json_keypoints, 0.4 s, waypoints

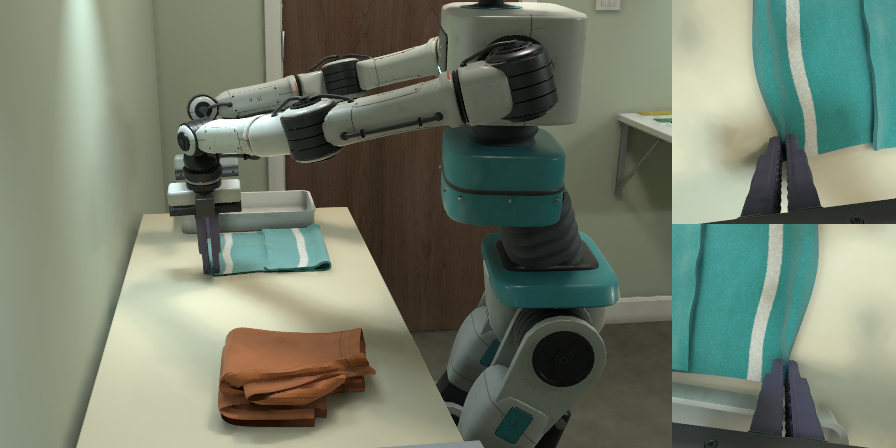R 602 -248 776, -6 11 -99, 98 20 -3, 4. L 562 -45 776, -1 -14 -99, -98 -19 4, 7. Base. Camera 230 1459 1344, 6 -95 -30, -100 -6 0
{"right": {"points": [608.8, -261.1, 895.0, 590.3, -250.3, 776.3, 613.8, -245.5, 775.5]}, "left": {"points": [562.6, -27.5, 894.8, 548.5, -47.3, 776.5, 574.7, -42.4, 775.6]}, "base": [0.0, 0.0, 0.000]}

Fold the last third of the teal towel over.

{"right": {"points": [607.2, -262.5, 898.0, 589.1, -251.4, 779.3, 612.0, -246.8, 778.5]}, "left": {"points": [561.4, -26.4, 897.7, 546.6, -46.6, 779.5, 573.8, -41.4, 778.5]}}
